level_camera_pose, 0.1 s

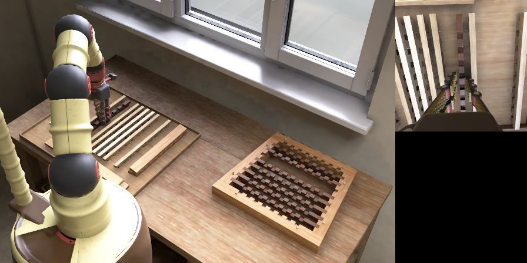R -388 1354 1534, 0 100 0, -78 0 63, 21. Base. Camera 1388, 0 68 73, 100 0 0
R403839634500600500422500563021 B500500500

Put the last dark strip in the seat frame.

R403839634500600500422500563010
